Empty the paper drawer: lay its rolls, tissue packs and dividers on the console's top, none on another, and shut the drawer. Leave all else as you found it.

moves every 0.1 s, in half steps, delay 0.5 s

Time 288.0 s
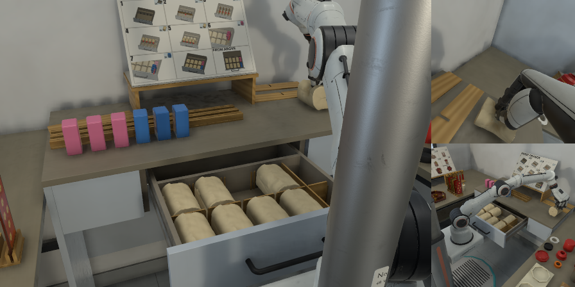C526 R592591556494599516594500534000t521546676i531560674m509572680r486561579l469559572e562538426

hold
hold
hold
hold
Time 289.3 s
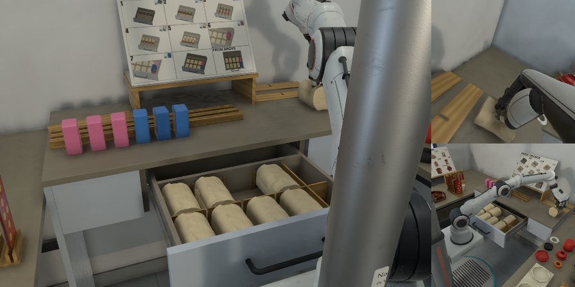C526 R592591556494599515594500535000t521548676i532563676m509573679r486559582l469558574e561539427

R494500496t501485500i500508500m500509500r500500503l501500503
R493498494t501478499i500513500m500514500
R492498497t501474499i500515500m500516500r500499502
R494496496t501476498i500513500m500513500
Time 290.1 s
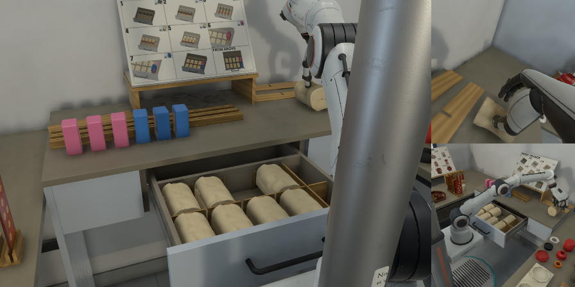C526 R589590555494599515594500534056t522526676i534604678m509604678r486558593l470556584e560537426

R500480496t499511502
R500478494t500507501
R502468493
R503456490
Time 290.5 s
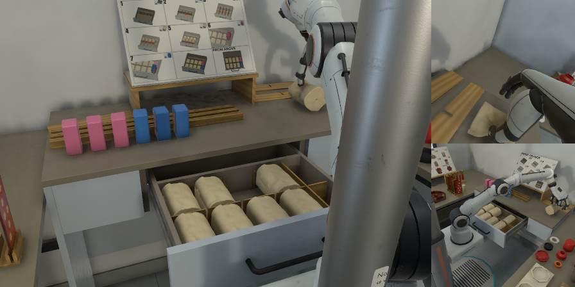C526 R589588555494599515594500534087t522506675i534614678m509614678r486557594l470556585e560536425

R502452488
R502454488
R502472493
hold
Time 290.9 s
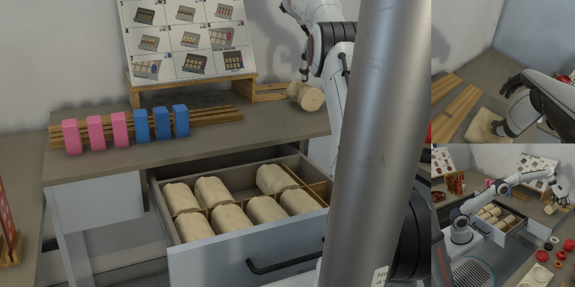C526 R589584554495599515594500534075t521518677i534614678m509614678r486557594l470556585e560536425

hold
hold
hold
hold
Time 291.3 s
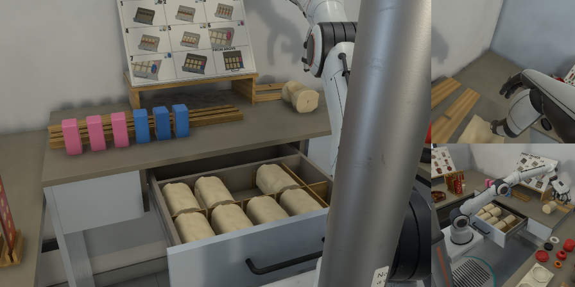C526 R589574553495599516594500534075t521518677i534614678m509614678r486557594l470556585e560536425

hold
hold
hold
hold
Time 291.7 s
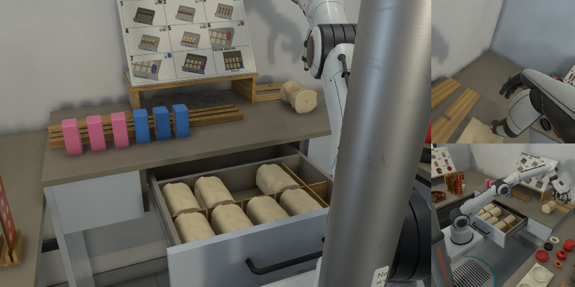C526 R589574553495599515594500534075t521518677i534614678m509614678r486557594l470556585e560537426

hold
hold
hold
hold
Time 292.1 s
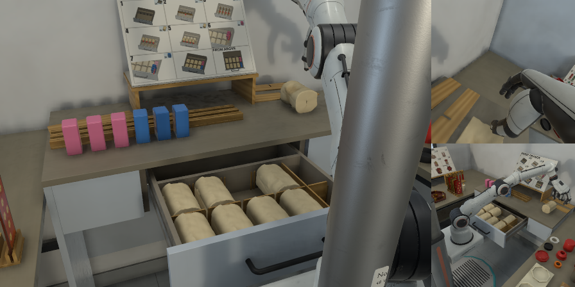C526 R589574553494599515594500534075t521518677i534614678m509614678r486557594l470556585e560537426

hold
hold
hold
hold
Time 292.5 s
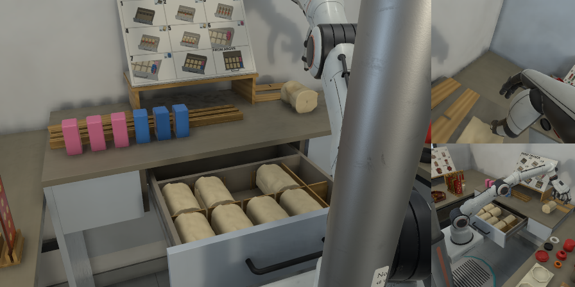C526 R589574553494599515594500534075t521518677i534614678m509614678r486557594l470556585e560537426

hold
hold
hold
hold
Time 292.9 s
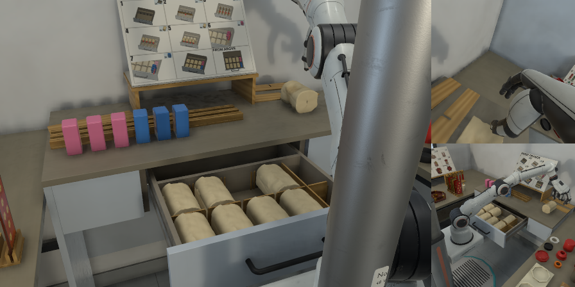C526 R589574553494599515594500534075t521518677i534614678m509614678r486557594l470556585e560537426

hold
hold
R494498490t500497500i500504500m500503500
R486500480501500502500t500494500i500507500m500507500
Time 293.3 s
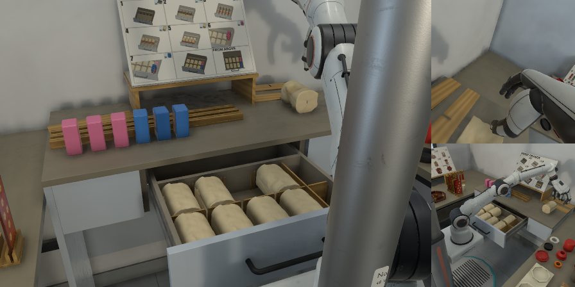C526 R589574553494599515594500534075t521518677i534614678m509614678r486557594l470556585e560537426

R473502464501500504500t500494500
R465504449501500504500
R455506436500500506500
R447508426498502507500
R442512420498502507500
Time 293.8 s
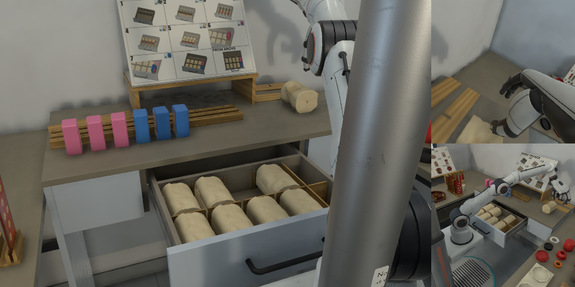C526 R588575551494599515594500535078t521517677i534616678m509616678r486557594l470556585e560535425

R441514416499500509500
R440516418499500509500
R440518420497500508500
R438520419497500510500
